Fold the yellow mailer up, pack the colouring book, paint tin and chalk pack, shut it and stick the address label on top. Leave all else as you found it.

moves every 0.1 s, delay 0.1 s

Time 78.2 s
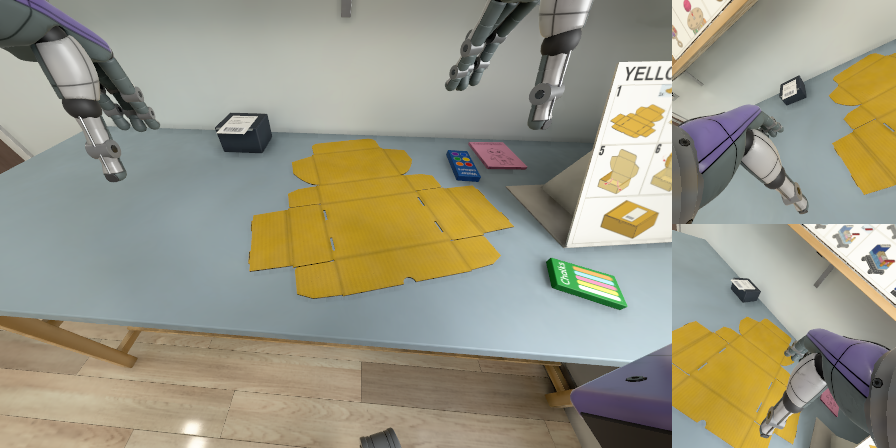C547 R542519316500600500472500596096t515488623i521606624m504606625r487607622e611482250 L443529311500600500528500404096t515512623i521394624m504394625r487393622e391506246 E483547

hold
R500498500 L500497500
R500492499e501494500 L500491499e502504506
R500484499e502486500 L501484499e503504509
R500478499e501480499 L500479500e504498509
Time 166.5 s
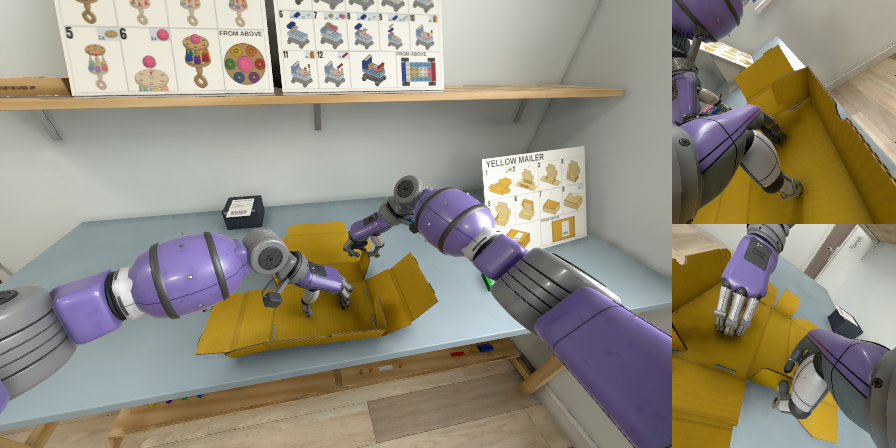C535 R518608363500600500400500508004t518532605i518560606m507544573r490540565e569560297 L495615329500600501404501472068t515495624i520413625m504412625r488411622e413558280 E494535

R499501501t500501500i500499500m499500500r500500499
R499501501500501500500t501508496i501494496m500500497r500500497
Rt502510494i502492494
Rt502514492i502490493m501500497r500500497
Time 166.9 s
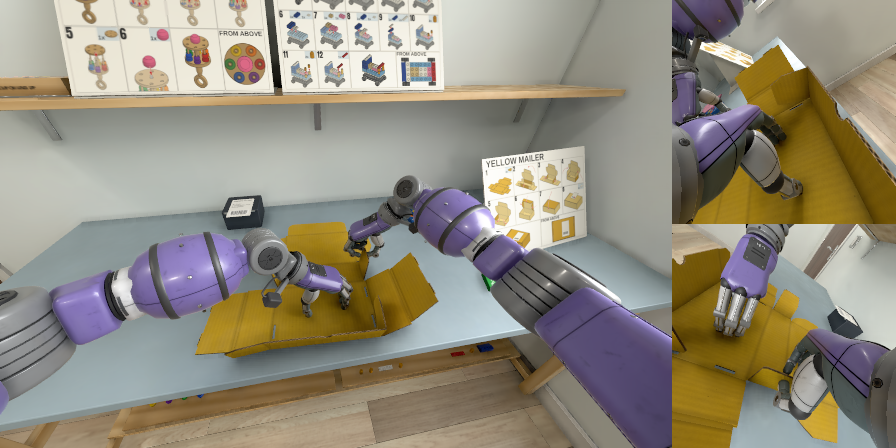C535 R518608363500600500400500509001t518534605i519556605m506544572r490540564e569560297 L495615329501600501404501472068t515495624i520413625m504412625r488411622e413558279 E494535

Rt502515492i502492495m500500497r500500497
R499497497502500500500t502518491i501491497m500500497r500500497
R500494491504500500500t502519490m500500497r500500497e521503492
R501493486506501500500t502520489i501490496m500500497r500501497e529504488
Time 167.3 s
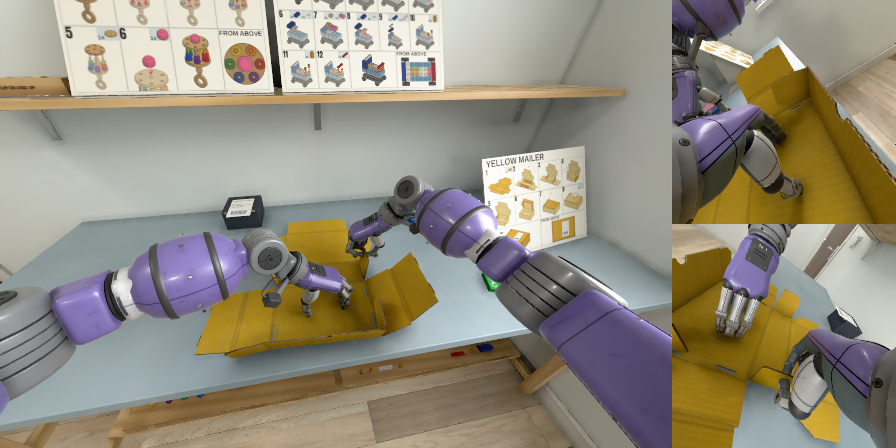C535 R518607362501600502400500509000t518536606i521550603m506546571r490540560e571561296 L495615329501600501404501472068t515495624i520413626m504412625r488411622e413558279 E494535

R502494482507501500500t503521487i501488494m500500497r500501497
R503495478507500500500i502488493m500500497
R503498476508500499500i502487492m500500497r500501498
R504501477508500499500i503486490
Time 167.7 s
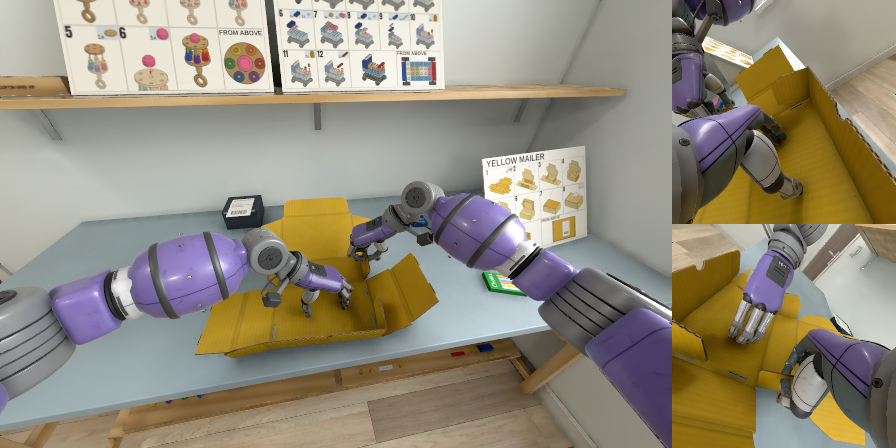C535 R519604355501599514400500510000t516537607i520552605m506547567r490541557e583563290 L495615328501600501404501472068t515495624i521413626m504412625r488411622e413558279 E494535

R504504478507500499500m500499498r500502499
R503507480506500500500
R503509481505500500500
R503511484505500499500m500499498
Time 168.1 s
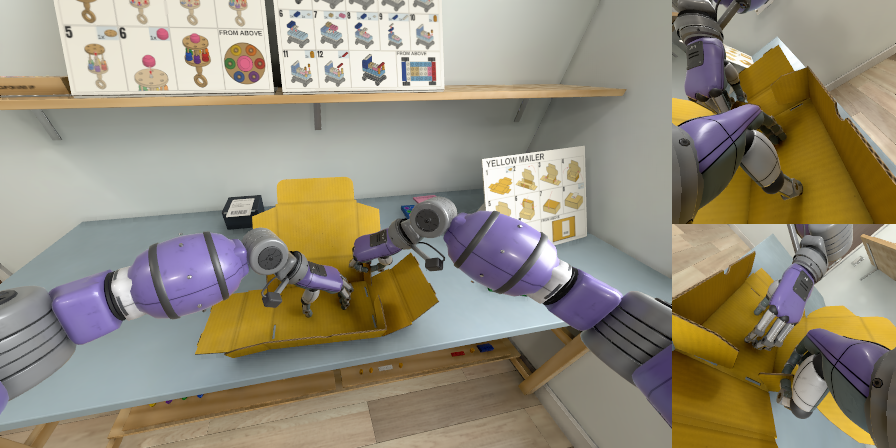C535 R520605346502597526400499510000t515538607i519552605m506546565r490543555e593565283 L495615329501600501404501472068t515495624i521413626m504412625r488411622e413558279 E494535

R502513486505501499500
R502514489504501499500
R502514492503501499500
R502513495502501499500t505519487m500500499
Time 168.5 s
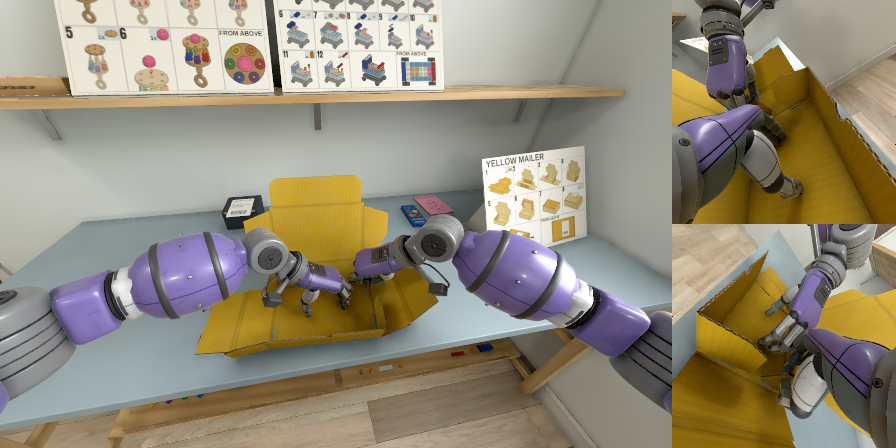C535 R520608341502594533401499510000t515537606i520552605m506545563r490544555e598567277 L495615329501600501404501472068t515495624i520413626m504412625r488411622e413558280 E494535

R502512497501501499500
R502509499
R501508500500500499500
R501507501
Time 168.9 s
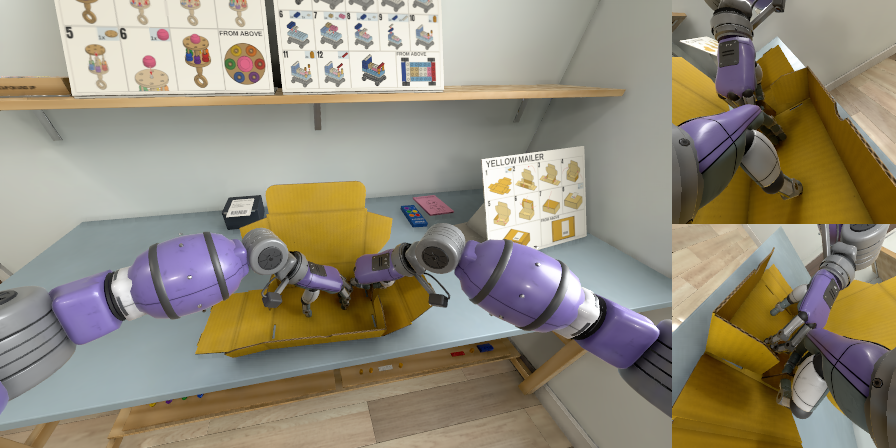C535 R520610340503593536401499511000t516537606i520552605m506546562r490544555e599568275 L495615329501600501404501472068t515495624i520413626m504412625r488411622e413558280 E494535

hold
L497509499
L495491499
Rt506519488i503487491 L493471499498499502500i501500500m500501500
L493461500499495500500e489478500
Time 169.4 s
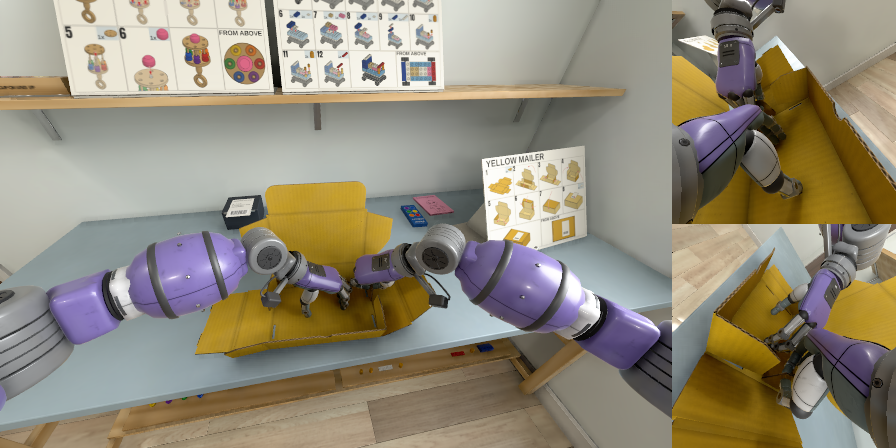C535 R520610339503593536401499511000t516537606i520552604m506546562r490544555e599568275 L494613328499600500404499472068t515494624i520412626m504412625r488411622e412557279 E494535

L492466499499492499500t500502501i500498500m500498500r500499500
L490475498498488497500t500502500m500498500r500498500
L490483498498485496500t500502500i500498500m500498500
L490487497498484496500t500502500i500498500m500497500r500498500
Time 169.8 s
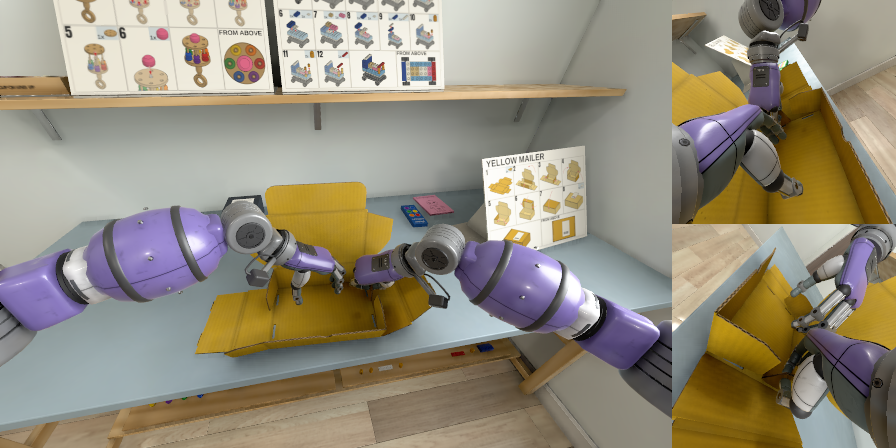C535 R520610339503593536401499510000t516537606i520552604m506546562r490544555e599568275 L490599327502600498408501460070t515496625i521411626m504411625r488410622e406550278 E494535

L489488497498483496500t500503500i500497500m500497500r500497500
L489489497498483496500
L489490497498483496500t500503500i500497500m500497500r500497500
L489490497499483496500
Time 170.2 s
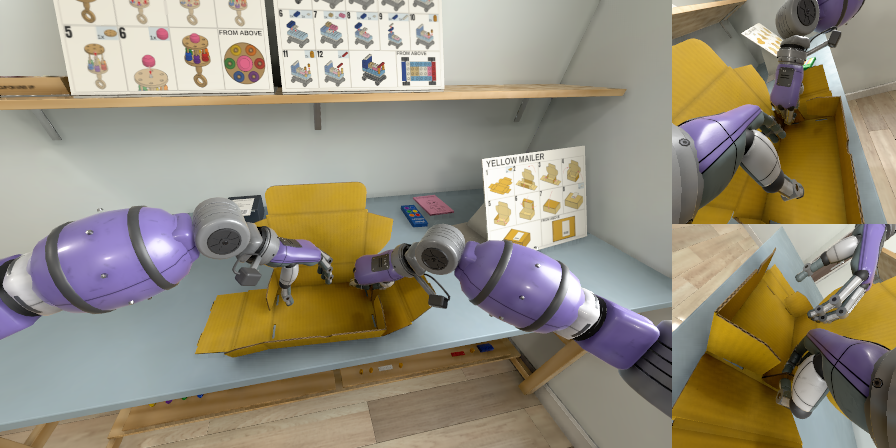C535 R520610339503593536401499510000t516537606i520552604m506546562r490544555e599568275 L486593325508600497421505438076t515498624i521408626m504408625r488407622e400548272 E494535

L489489496499483495500t500503500i500497500m500497500r500497500e487495487
L488490496498483495500
L489491496498484495500t500503500i500497500m500497500r500497500
Ri503486491 L490493495499484493500t500503500i500497500m500497500r500497500
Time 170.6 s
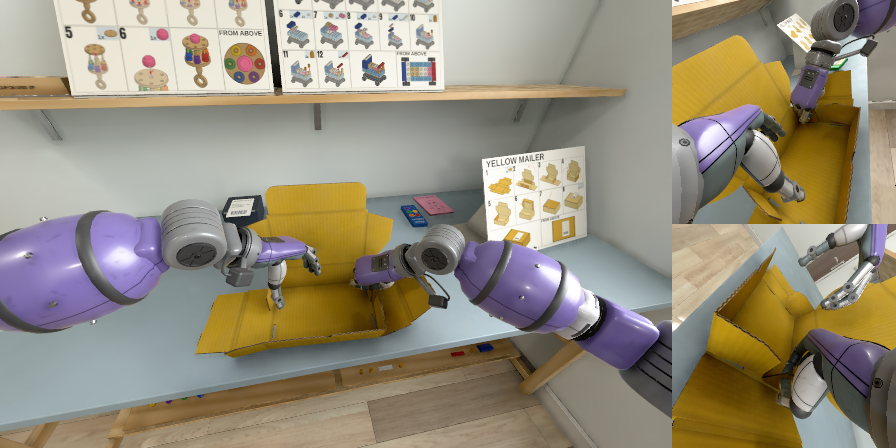C535 R520610339503593536401499510000t516537606i520552604m506546562r490544555e599568275 L481588324516599499440509420083t515502624i521405626m504405625r488404622e394547267 E494535

L491495495500485492500t500503500i500497500m500497500r500497500
L491497494500486491500t500505500i500495500m500495500r500495500
L492499494501487489500t500503500i500497500m500497500r500497500
L492500493501488488500t500505499i500495499m500493500r500493500
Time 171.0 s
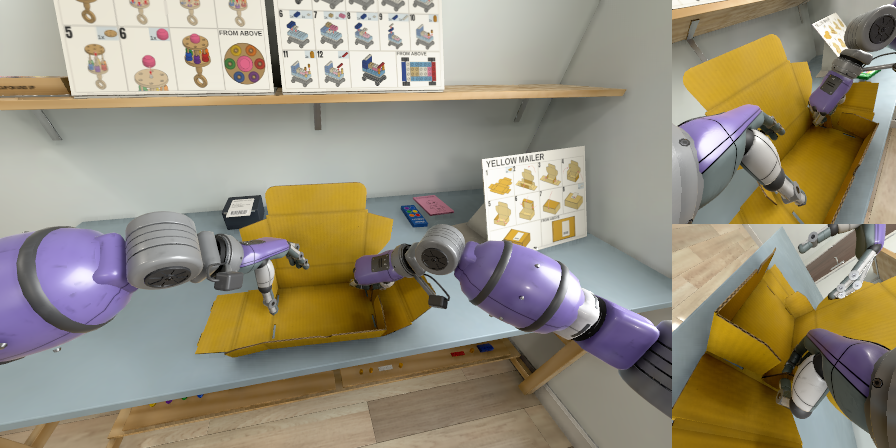C535 R520610339503593536401499510000t516537606i520552604m506546562r490544555e599568275 L477585321528596503462514408092t515507624i521400626m504400625r488400622e389548260 E494535

L492501493501488489500t500502499i500498499m500497500r500497500
L491502493502487489500t500507497i500494497m500493498r500493498
L492501494502487489500t500502499i500498499m500499500r500499500
L492501493501487488500t500506497i500489495m500494497r500494497
